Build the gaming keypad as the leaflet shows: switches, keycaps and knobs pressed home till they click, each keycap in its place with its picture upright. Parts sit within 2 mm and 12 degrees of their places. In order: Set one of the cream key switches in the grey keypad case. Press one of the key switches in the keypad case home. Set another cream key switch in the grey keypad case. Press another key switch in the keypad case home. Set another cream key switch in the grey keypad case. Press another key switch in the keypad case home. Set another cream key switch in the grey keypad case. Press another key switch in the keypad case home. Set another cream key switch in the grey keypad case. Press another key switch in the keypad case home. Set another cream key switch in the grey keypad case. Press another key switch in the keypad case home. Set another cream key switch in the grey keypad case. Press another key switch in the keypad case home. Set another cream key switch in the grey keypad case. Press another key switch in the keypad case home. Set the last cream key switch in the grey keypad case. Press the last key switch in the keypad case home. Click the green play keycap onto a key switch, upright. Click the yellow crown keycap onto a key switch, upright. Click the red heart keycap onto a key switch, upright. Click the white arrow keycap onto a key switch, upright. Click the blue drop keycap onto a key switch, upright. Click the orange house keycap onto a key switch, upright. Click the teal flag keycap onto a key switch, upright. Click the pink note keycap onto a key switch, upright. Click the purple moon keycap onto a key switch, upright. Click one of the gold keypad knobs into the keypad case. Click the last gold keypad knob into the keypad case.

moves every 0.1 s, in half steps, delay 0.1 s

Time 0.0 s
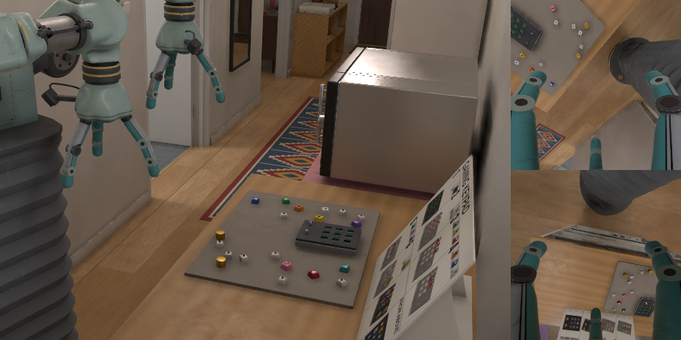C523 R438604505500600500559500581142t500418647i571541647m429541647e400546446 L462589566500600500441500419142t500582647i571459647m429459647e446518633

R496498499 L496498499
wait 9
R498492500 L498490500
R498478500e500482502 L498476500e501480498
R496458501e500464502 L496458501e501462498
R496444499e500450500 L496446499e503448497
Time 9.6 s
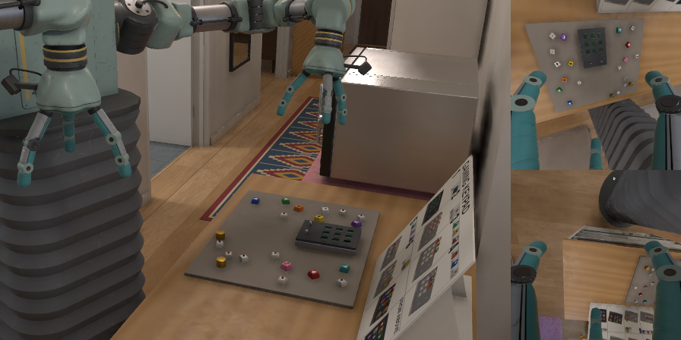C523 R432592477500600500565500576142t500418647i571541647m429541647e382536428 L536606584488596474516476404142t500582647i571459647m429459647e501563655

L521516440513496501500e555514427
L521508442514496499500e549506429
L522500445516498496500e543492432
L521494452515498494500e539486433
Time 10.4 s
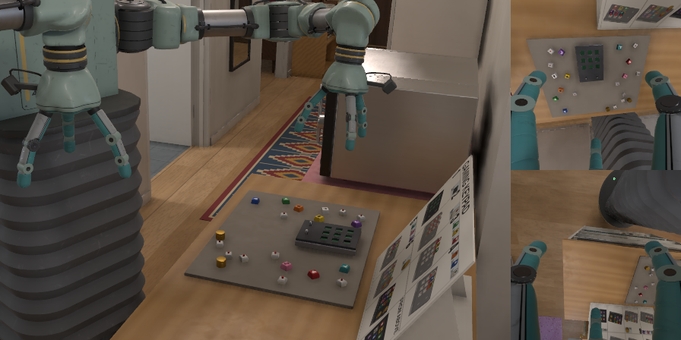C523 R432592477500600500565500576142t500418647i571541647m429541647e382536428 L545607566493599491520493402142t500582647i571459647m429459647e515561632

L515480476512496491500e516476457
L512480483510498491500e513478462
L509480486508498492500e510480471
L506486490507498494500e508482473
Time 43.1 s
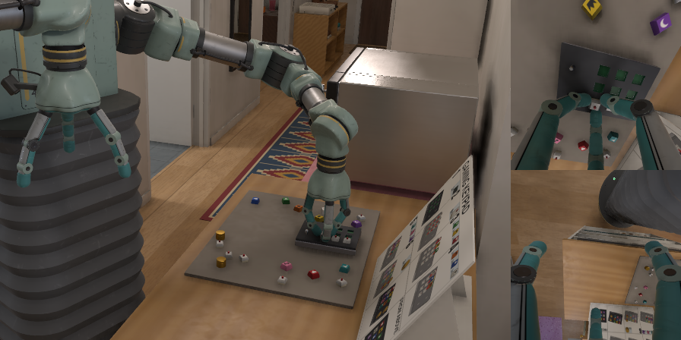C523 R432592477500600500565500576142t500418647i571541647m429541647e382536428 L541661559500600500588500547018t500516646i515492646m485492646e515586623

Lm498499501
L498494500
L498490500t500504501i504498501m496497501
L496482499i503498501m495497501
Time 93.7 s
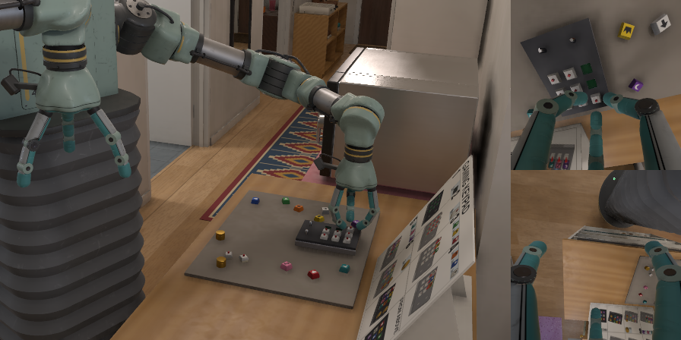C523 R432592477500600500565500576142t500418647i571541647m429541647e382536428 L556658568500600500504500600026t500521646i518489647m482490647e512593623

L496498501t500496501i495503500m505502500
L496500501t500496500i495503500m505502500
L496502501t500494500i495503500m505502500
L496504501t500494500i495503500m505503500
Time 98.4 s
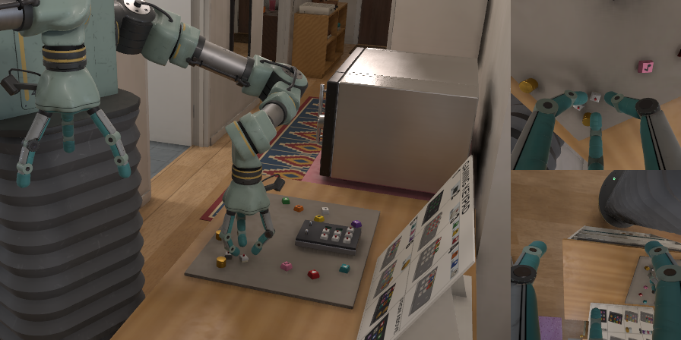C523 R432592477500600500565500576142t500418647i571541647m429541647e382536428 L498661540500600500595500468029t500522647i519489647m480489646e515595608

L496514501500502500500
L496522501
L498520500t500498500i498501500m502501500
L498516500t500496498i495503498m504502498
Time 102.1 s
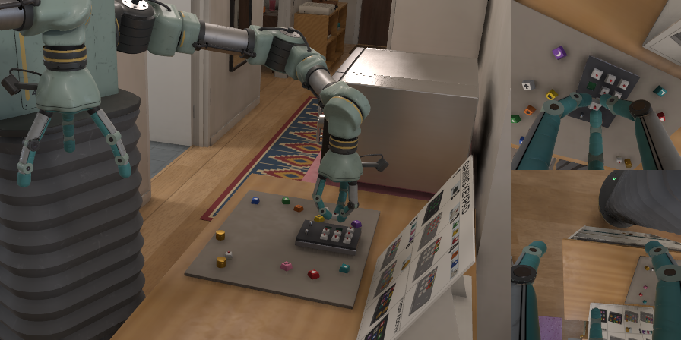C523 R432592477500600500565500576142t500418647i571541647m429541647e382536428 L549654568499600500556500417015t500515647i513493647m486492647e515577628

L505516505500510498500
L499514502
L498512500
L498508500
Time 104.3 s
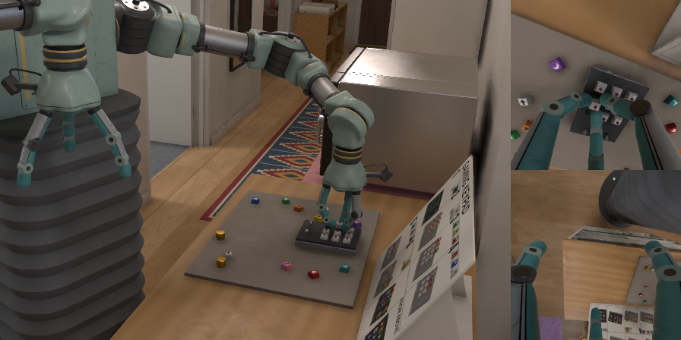C523 R432592477500600500565500576142t500418647i571541647m429541647e382536428 L550660569500600500556500417015t500515647i513493646m485493645e515580627

Lm503502499
L496498501
hold
hold
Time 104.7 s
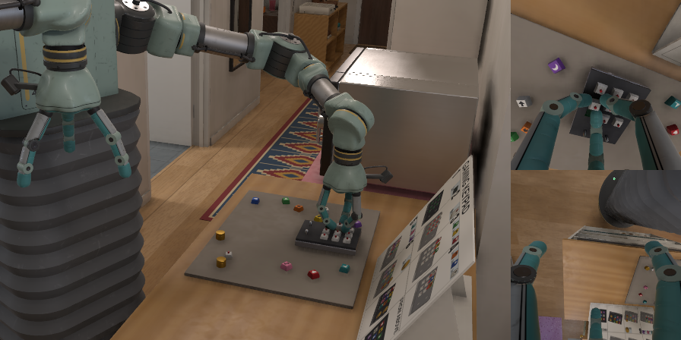C523 R432592477500600500565500576142t500418647i571541647m429541647e382536428 L550661569500600500556500417015t500515647i513493646m485492646e515580627

L498498499t500494497i495504497m507504497
L498502499t500493497i494504497
Lm507505497
L498500500t500495498i495503498m505504498
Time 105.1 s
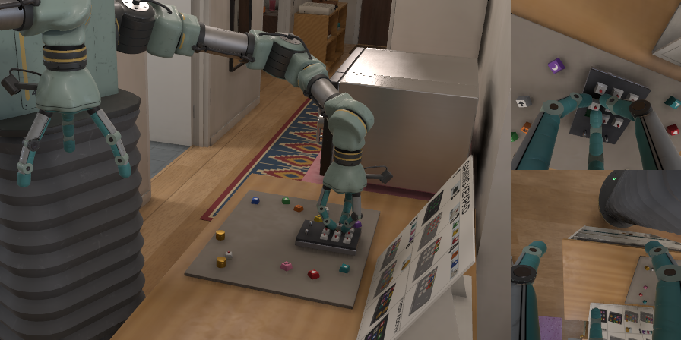C523 R432592477500600500565500576142t500418647i571541647m429541647e382536428 L550661569500600500556500417014t500515646i513493646m486492646e515581627

Lt500499499i498501499m502502499
Lt500501500i501500500m499500500
Lt500503500i502499500m498499500
hold
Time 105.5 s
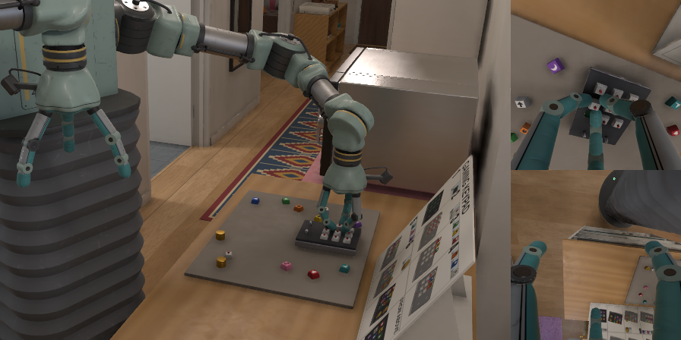C523 R432592477500600500565500576142t500418647i571541647m429541647e382536428 L550661569500600500556500417016t500515646i514492646m485491646e515581627

hold
hold
L496494501i501500500
L496490501t500504501i504498500m497499500
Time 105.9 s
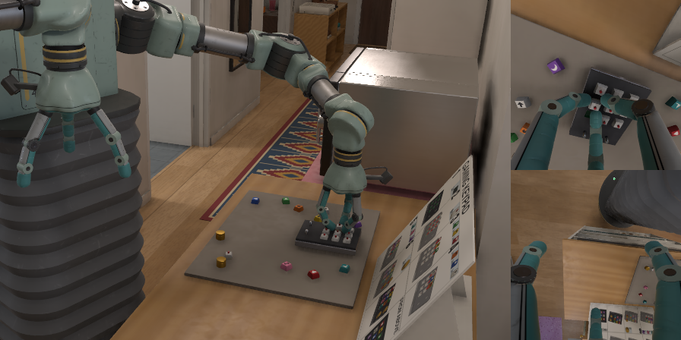C523 R432592477500600500565500576142t500418647i571541647m429541647e382536428 L550661569500600500556500417018t500517646i514492646m484491646e515581627

L494480501t500504501m498499500
L492474502m499500500
L492478502
Lt500501500m500500501
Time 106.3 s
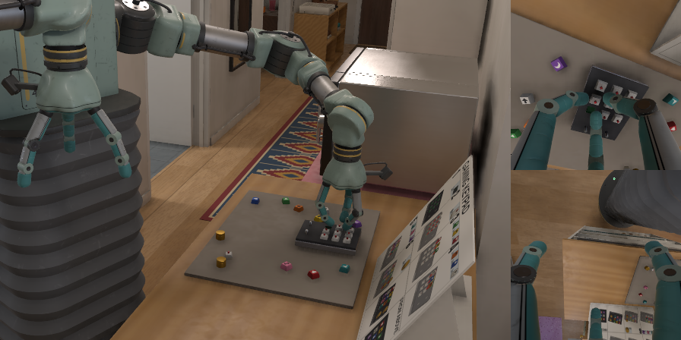C523 R432592477500600500565500576142t500418647i571541647m429541647e382536428 L550658569500600500556500417025t500520647i518490646m482490646e515579628

Li500500501
Lm500499500
hold
Lt500495500i496502500m504502500
L496500499t500494500i495503500
L496502501t500494500i495503500m504503500
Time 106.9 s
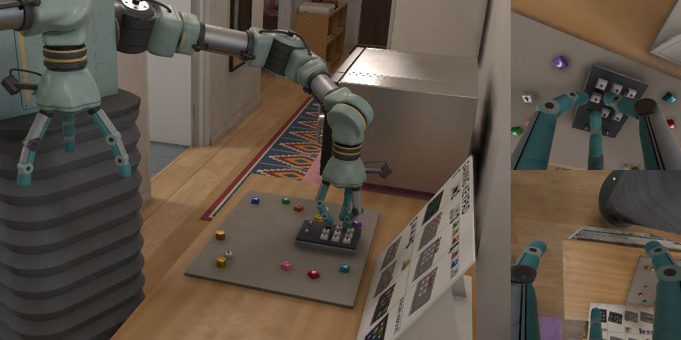C523 R432592477500600500565500576142t500418647i571541647m429541647e382536428 L550658569500600500556500417022t500519647i517491647m484490647e515579628

L496504501t500494500i495503500m505503500
L496504501t500494500i495503500m505503500
L496506499t500494500i495503500m505503500
L496508499t500494500i494503500m505503500
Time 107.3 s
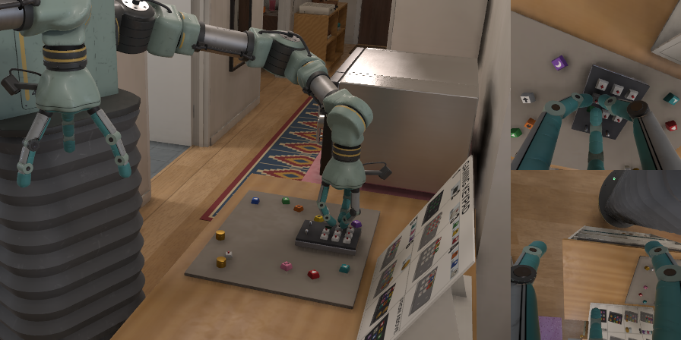C523 R432592477500600500565500576142t500418647i571541647m429541647e382536428 L550659569500600500556500417008t500511647i511494647m489494647e515580628

L498508499t500494500i494503500m505503500
L496506501t500499499i498501499m505503499
Lt500496497i495504496m504502497
Lt500493496i491506494m508504495
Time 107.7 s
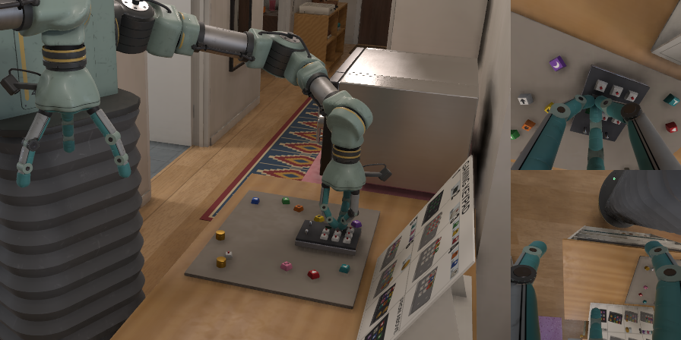C523 R432592477500600500565500576142t500418647i571541647m429541647e382536428 L550660569500600499556499417002t500508647i509495648m492496648e515580628

hold
L496506501t500493497
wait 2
L496498501
L494488501m507504496
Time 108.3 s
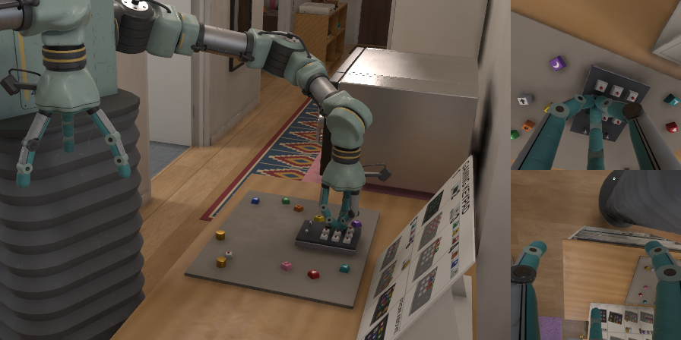C523 R432592477500600500565500576142t500418647i571541647m429541647e382536428 L550660569500600499556499417002t500508647i509495648m492496647e515580627

L485474497502498500500t500499498i495503496m503502497
L469464491500496500500t500509500i505497499m493496500
L445462478500494500500t500515500i512493500m488493500
L422468467500494500500i512493501m488493501
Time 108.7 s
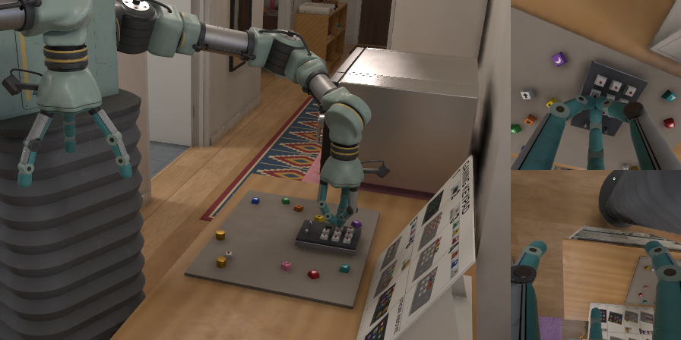C523 R432592477500600500565500576142t500418647i571541647m429541647e382536428 L547656568500600500557500418005t500512646i509495646m491495646e515578629

L406480459500494500500t500508500e505496488
L399492456500494500500
L399498454500494500500
L398498452
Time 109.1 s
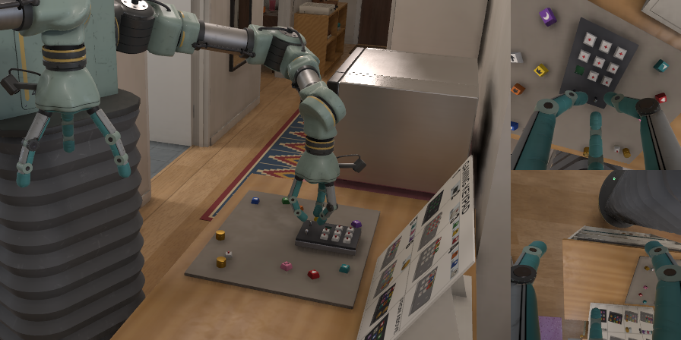C523 R432592477500600500565500576142t500418647i571541647m429541647e382536428 L530653561501600500560500420028t500522646i519489647m481489647e515578628

L396498453500494502500
L394498453500494502500
L391498456500494500500
L391496456500494500500
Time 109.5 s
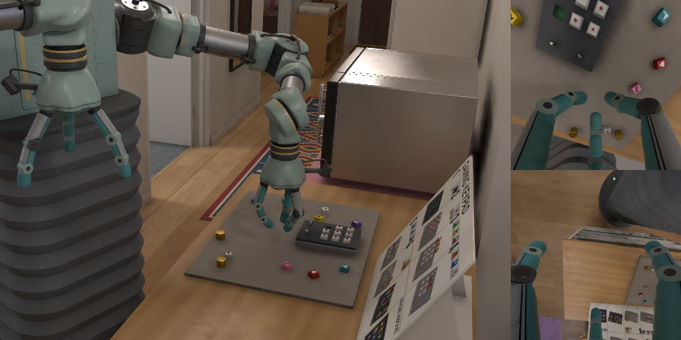C523 R432592477500600500565500576142t500418647i571541647m429541647e382536428 L511653552500600500563500422029t500522646i519489647m481489647e517582620

L397504457500494500500
L406512461500494502500
L427526470
L450532481500496500500
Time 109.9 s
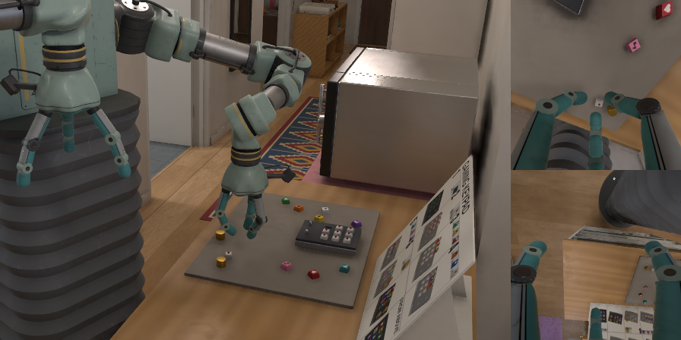C523 R432592477500600500565500576142t500418647i571541647m429541647e382536428 L493655544500600500566500425029t500522646i519489647m481489647e517589609

L475530492
L489522498
L498512500
hold
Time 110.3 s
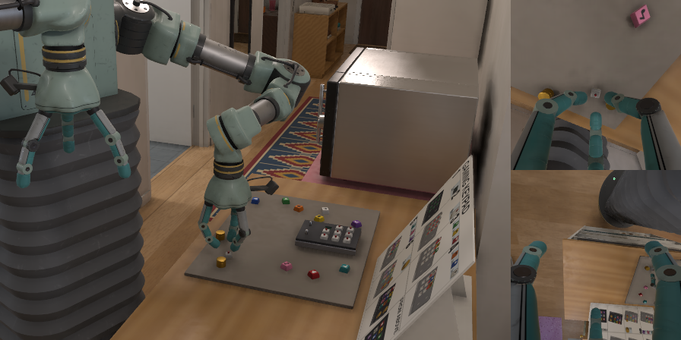C523 R432592477500600500565500576142t500418647i571541647m429541647e382536428 L489660542500600500567500426029t500522646i519489647m481489647e516592606

hold
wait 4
L499498502
hold
hold
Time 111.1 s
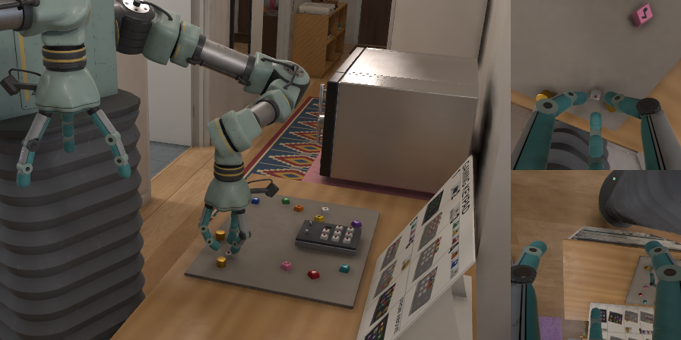C523 R432592477500600500565500576142t500418647i571541647m429541647e382536428 L489661543500600500567500426029t500522646i519489647m481489647e516593606

L498498500
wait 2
L500508500500494500500
L502516501500490500500
L502522501
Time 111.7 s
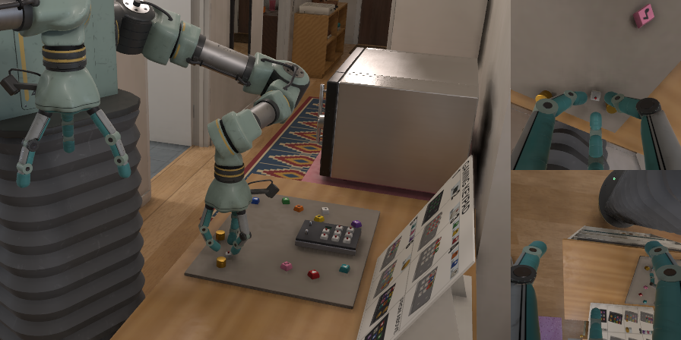C523 R432592477500600500565500576142t500418647i571541647m429541647e382536428 L489663543500600500569500428029t500522646i519489647m481489647e516594607

L500520502500496500500i499501499m501501499
L497516503t500497499i495503498m505503498
L496510501t500498500i499501500m501501500
Lt500498499i497502499m503502499
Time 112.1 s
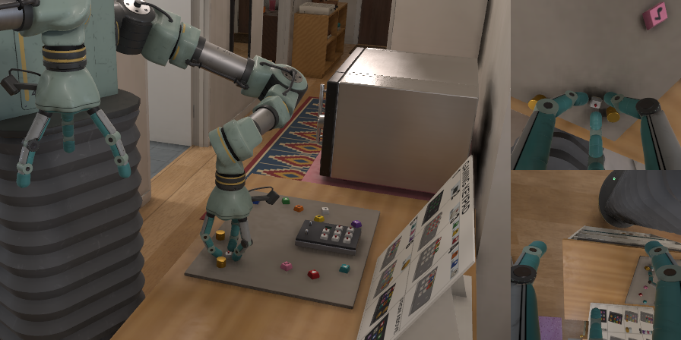C523 R432592477500600500565500576142t500418647i571541647m429541647e382536428 L489666543500600500570500429023t500521646i517490646m483490646e515596607

Lt500498499i497502499m502501499
Lt500500501i501500501m499499501
Lt500498501i498501501m502501501
Lt500497501i498501501
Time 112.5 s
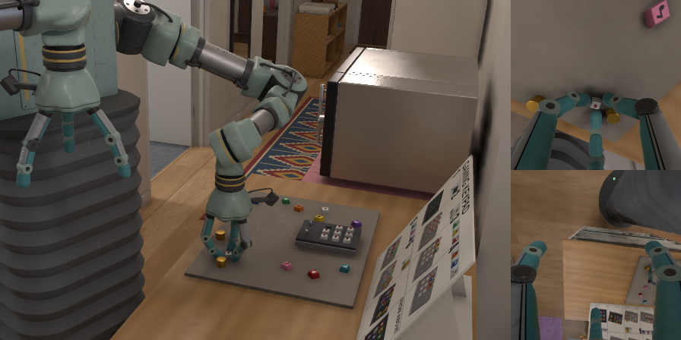C523 R432592477500600500565500576142t500418647i571541647m429541647e382536428 L489666543500600500570500429022t500520646i516491646m483490646e515596607

Lt500495500i496502500m504502500
Lt500495500i496502500m504502500
Lt500501500i500501500m504502500
Lt500498499i498502499m501501499
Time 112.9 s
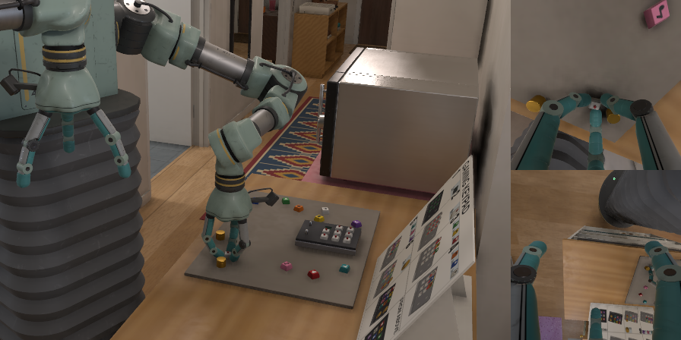C523 R432592477500600500565500576142t500418647i571541647m429541647e382536428 L489666543500600500570500429016t500516647i514492647m487492647e515596607

Lt500496498i495503497m503502498
hold
hold
Li496503498m503502498
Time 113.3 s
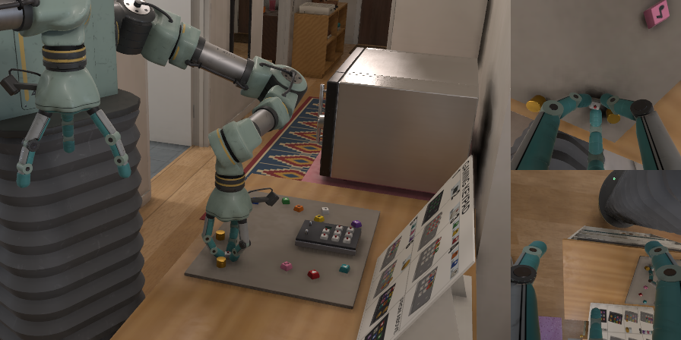C523 R432592477500600500565500576142t500418647i571541647m429541647e382536428 L489666543500600500570500429015t500516647i513492646m487492646e515596607

L499498502
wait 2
L498498500
L498496500
L498490500
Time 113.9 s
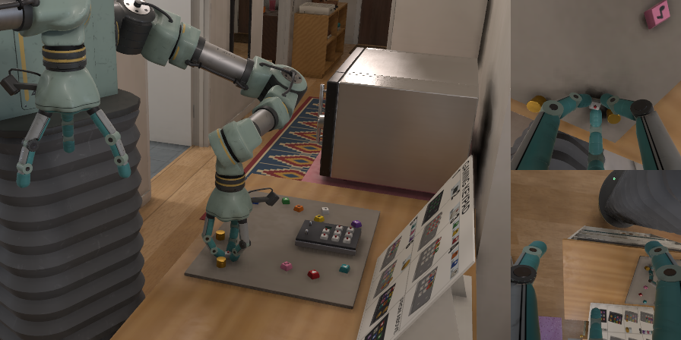C523 R432592477500600500565500576142t500418647i571541647m429541647e382536428 L489666543500600500570500429015t500516647i513492646m487492646e515596607

L498482500
L498472500
L505462505500502500500
L517450510500506500500
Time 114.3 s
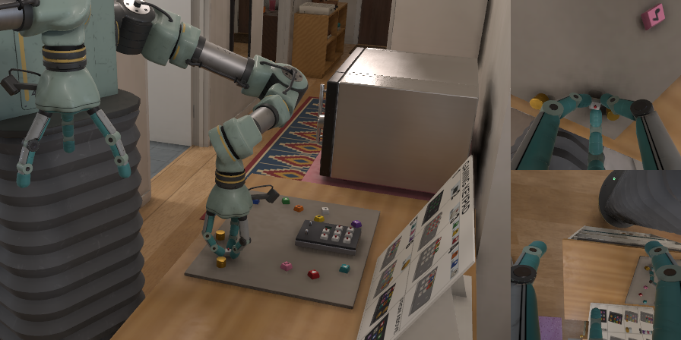C523 R432592477500600500565500576142t500418647i571541647m429541647e382536428 L489663543500600500570500429015t500516647i513492646m487492646e516594607

L540448521500510500500
L566450536500512500500
L590464548500514500500
L601480554500514500500
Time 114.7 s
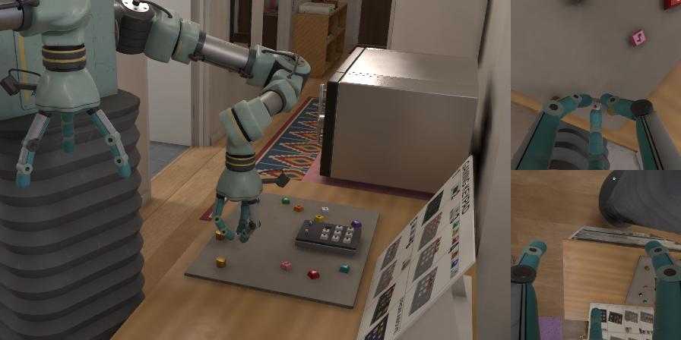C523 R432592477500600500565500576142t500418647i571541647m429541647e382536428 L498654547500600500566500425015t500516647i513492646m487492646e517585616

L606492555500514500500i497504498m503502499
L606496557500514500500
L606496557500514498500
L606496557500514498500
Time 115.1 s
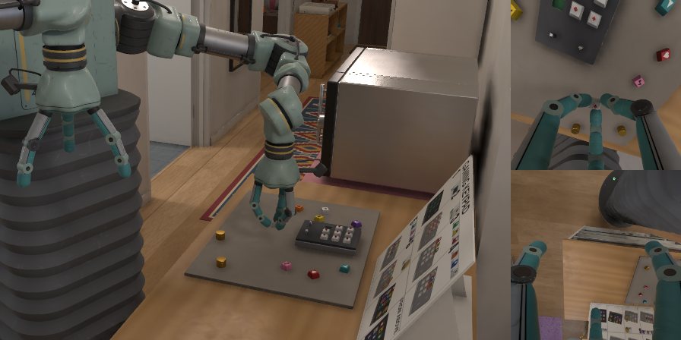C523 R432592477500600500565500576142t500418647i571541647m429541647e382536428 L518653557499600500559501419015t500516647i513493646m487493646e515579627

L602498556500514498500
L599498552500514500500
L583502544500514500500
L561508533500512498500
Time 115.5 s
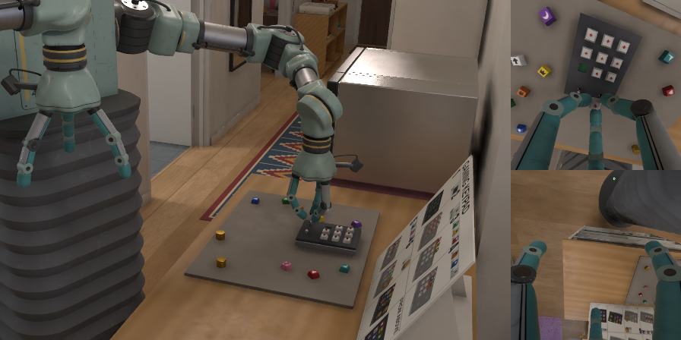C523 R432592477500600500565500576142t500418647i571541647m429541647e382536428 L538653567499600500551500414015t500516647i513493646m487493646e514576632

L533514519500510498500
L514516507
L502514501
L496512501
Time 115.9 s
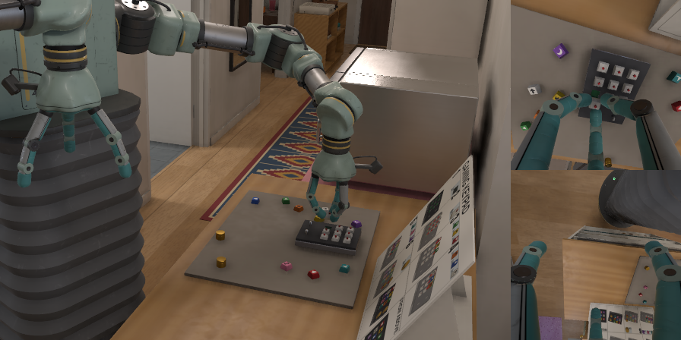C523 R432592477500600500565500576142t500418647i571541647m429541647e382536428 L544656571500600500546500411015t500516647i513493646m487493646e514577631

L496510501
L496506501
hold
hold
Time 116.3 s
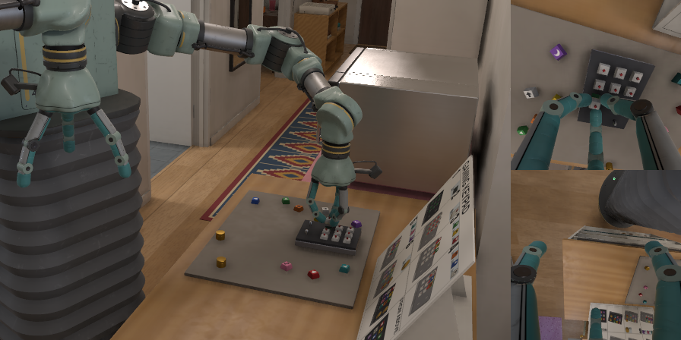C523 R432592477500600500565500576142t500418647i571541647m429541647e382536428 L544658571500600500547500411015t500516647i513493646m487493646e514578631

hold
hold
hold
L496496499
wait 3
L496498499500498500500
L496502499500496500500
L496504499
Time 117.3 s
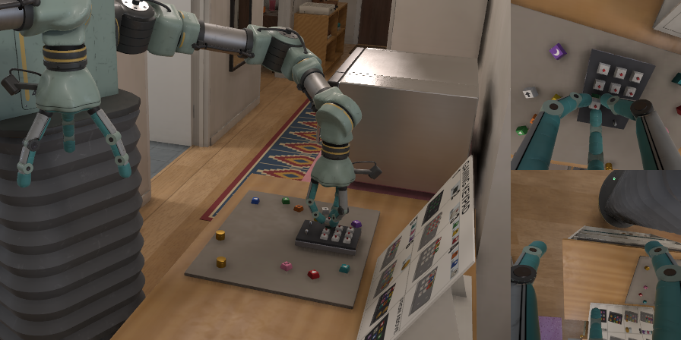C523 R432592477500600500565500576142t500418647i571541647m429541647e382536428 L544659571500600500547500412015t500516647i513493646m487493646e514578631

L496506501
L496504501
L496504501
L496502501
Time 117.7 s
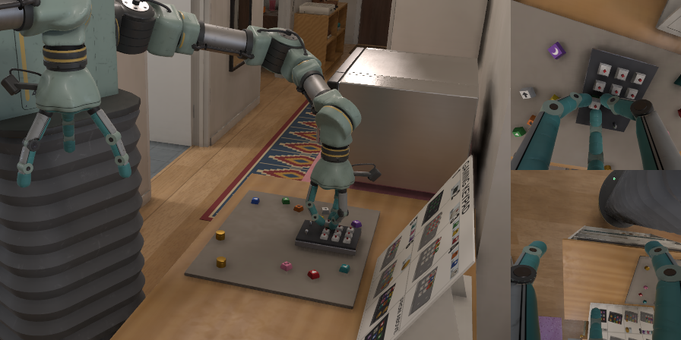C523 R432592477500600500565500576142t500418647i571541647m429541647e382536428 L544660571500600500548500412015t500516647i513493646m487493646e514579631

L498502500
Lt500495498i496502499m502503499
hold
hold
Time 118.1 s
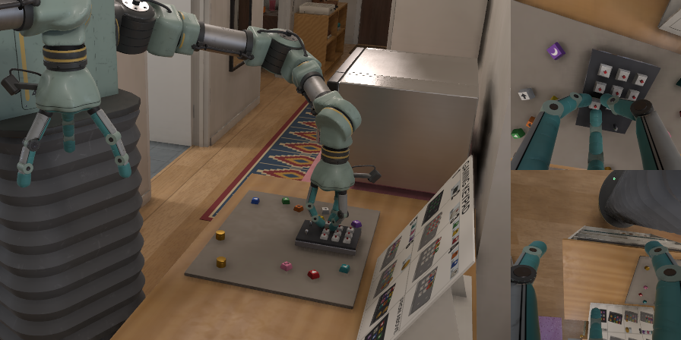C523 R432592477500600500565500576142t500418647i571541647m429541647e382536428 L544661571500600500548500412015t500516647i513492647m487493646e514579631

hold
L496500501i496505497m504503498
L496502501t500495498m505503497
hold
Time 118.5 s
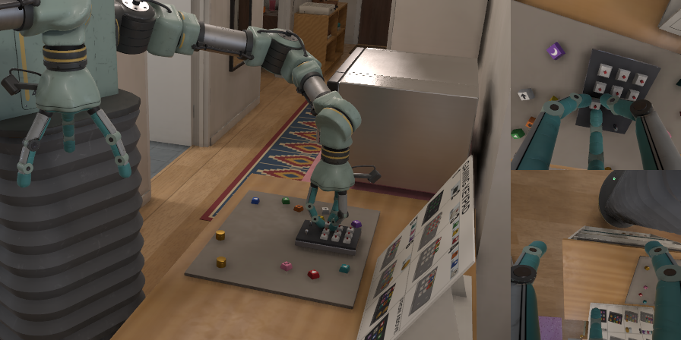C523 R432592477500600500565500576142t500418647i571541647m429541647e382536428 L544661571500600500548500412014t500516647i513492646m487493646e514579631

Lt500496498i497503498m504502498
Lt500499500i499501500m501501500
Lt500501500i501499500m499500500
Lt500502500i502499500m498499500
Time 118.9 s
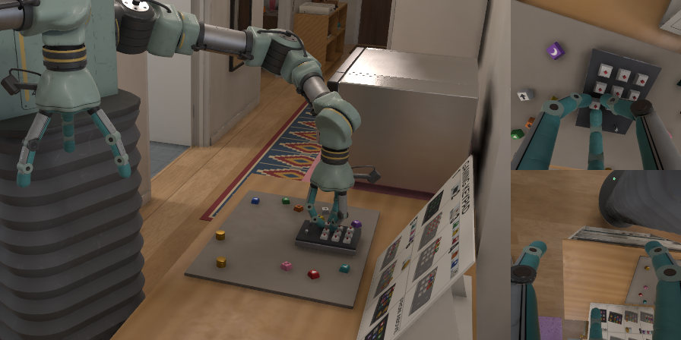C523 R432592477500600500565500576142t500418647i571541647m429541647e382536428 L544661571500600500548500412015t500516647i513492647m487493646e514579631

Lt500503500i502499500m497499500
Lt500502500
L498498499
L498494499
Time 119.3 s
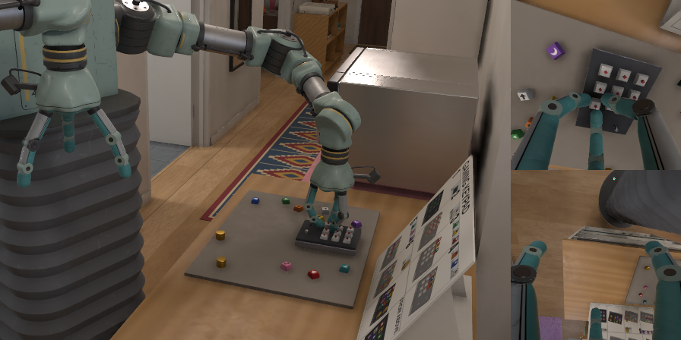C523 R432592477500600500565500576142t500418647i571541647m429541647e382536428 L544661571500600500548500412019t500518646i514492646m484492646e514579631

L498490499t500504500i504497500m498498500
L496480501i505497500
L496474501t500502500i503498500
hold
